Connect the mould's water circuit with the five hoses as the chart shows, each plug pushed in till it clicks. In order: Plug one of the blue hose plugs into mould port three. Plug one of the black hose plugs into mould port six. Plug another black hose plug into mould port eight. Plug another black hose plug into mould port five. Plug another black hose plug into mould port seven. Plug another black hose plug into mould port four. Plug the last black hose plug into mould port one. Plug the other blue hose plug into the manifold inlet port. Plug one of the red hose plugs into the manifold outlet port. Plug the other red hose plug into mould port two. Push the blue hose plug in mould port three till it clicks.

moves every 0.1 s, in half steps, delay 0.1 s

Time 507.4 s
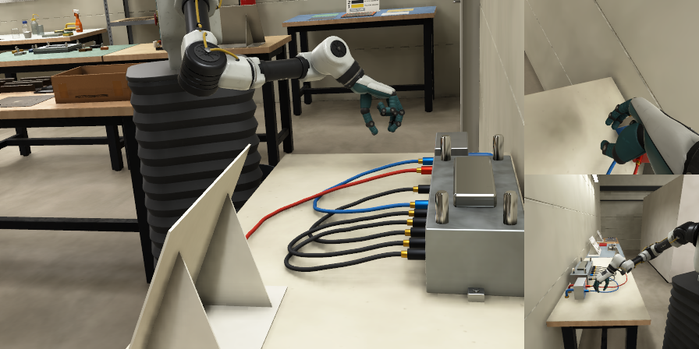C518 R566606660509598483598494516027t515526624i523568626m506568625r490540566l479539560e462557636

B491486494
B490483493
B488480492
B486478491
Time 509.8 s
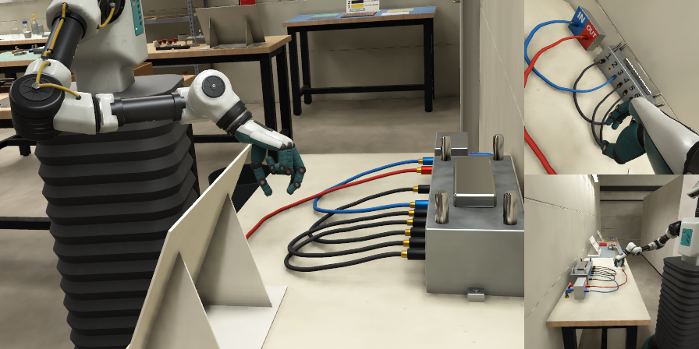C518 R497606557505598482600494493027t515526624i523568626m506568625r490540566l479539560e389557556

B483474489
B484476490
B486478490
B488481491
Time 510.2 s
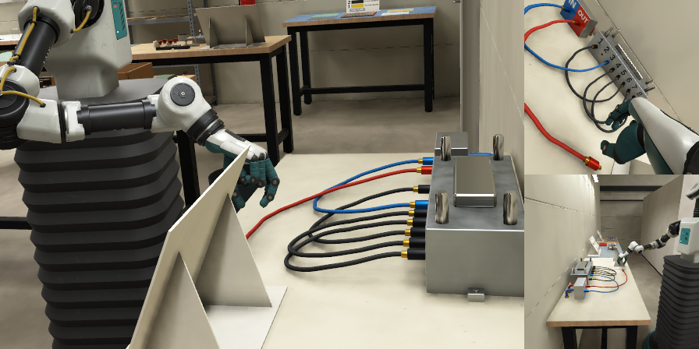C518 R485606544504598481599494490027t515526624i523568626m506568625r490540566l479539560e378557547

B490484493
B492487495
B494489496
B495492497
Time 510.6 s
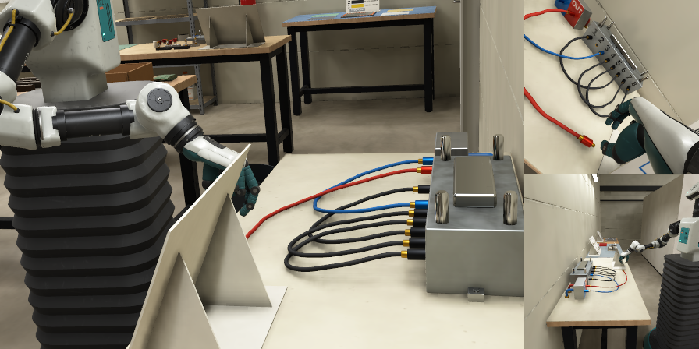C518 R478606536504598481599494488027t515526624i523568626m506568625r490540566l479539560e372557542

B497496498
hold
hold
hold
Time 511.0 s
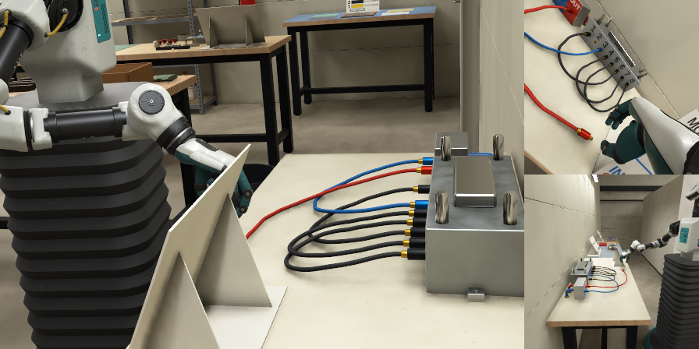C518 R476606534504598481599494488027t515526624i523568626m506568625r490540566l479539560e370557541

hold
hold
hold
hold
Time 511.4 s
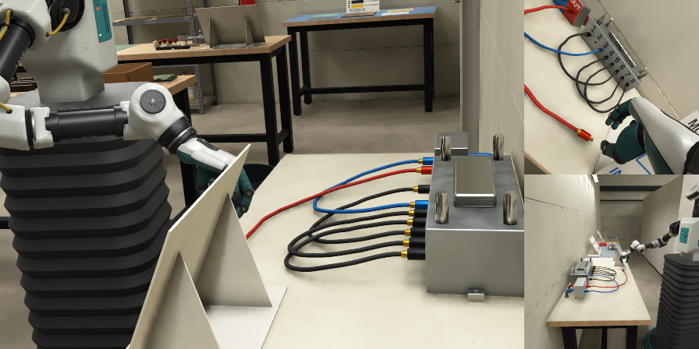C518 R477606534504598481599494488027t515526624i523568626m506568625r490540566l479539560e370557541

hold
R508520510500496500500
R513544518500492500500
R515566522500492500500
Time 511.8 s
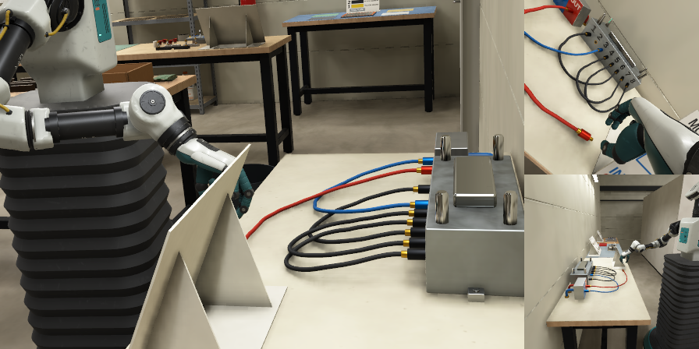C518 R477607534504598481599494489027t515526624i523568626m506568625r490540566l479539560e371559543

R514570520500492500500
R510568515500494500500
R505556509
R501544504
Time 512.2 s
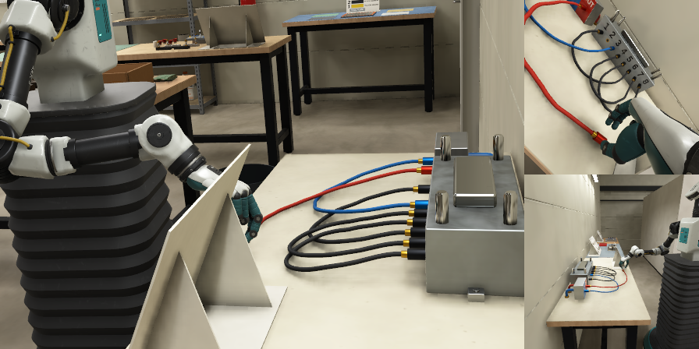C518 R479622538504598482600494494027t515526624i523568626m506568625r490540566l479539560e374578560

R501530502
R501520502
R501512502
R501506502
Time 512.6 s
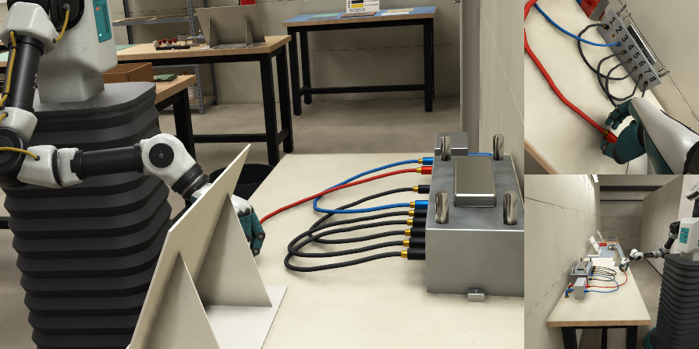C518 R479628538505598482600494494027t515526624i523568626m506568625r490540566l479539560e375581563

hold
hold
R501500502t500505500i500494500m500495500
hold
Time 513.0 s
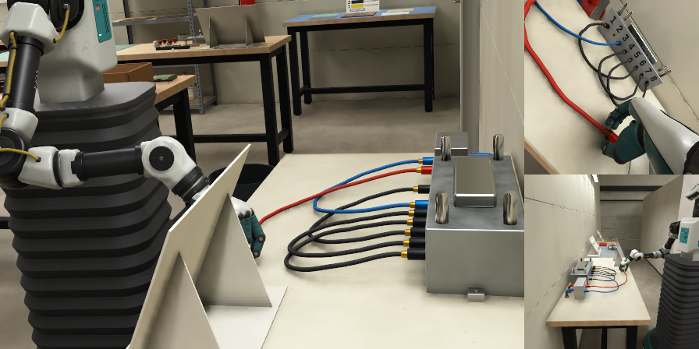C518 R479629538505598482600494494026t515526624i523567626m506567625r490540566l479539560e375581563

Ri500494500m500495500
R501500502t500505500i500494500m500495500
Rt500505500i500494500m500495500
Rt500505500i500493500m500495500
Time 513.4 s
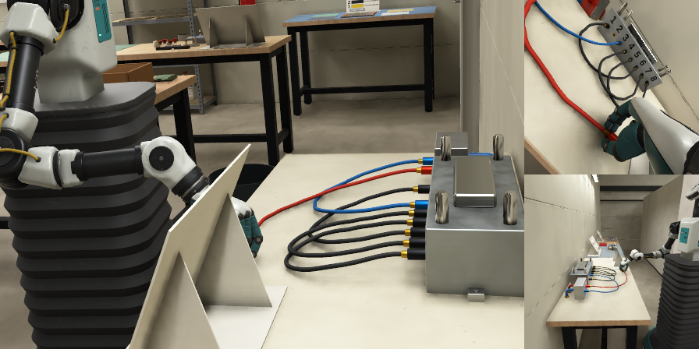C518 R479629538505598482600494494015t514530625i524559626m506561626r490540566l479539560e375581563

Rt501501499i500493499m500500499
Rt501507498i500496498m500497498
Rt502517495i498493497m499493497r500500498l500500498
Rt503526491i497490495m499489495r500500497l501500497
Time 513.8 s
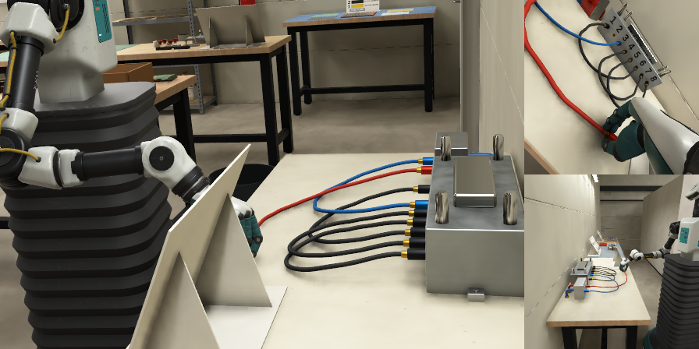C518 R479629538505598482600494494012t514530625i524556625m506559625r490540566l478539559e375581563

Rt503527490i497489495m499489495
Ri498488495m500488495r500500497l501501497
Rr500500497
Rl500500498
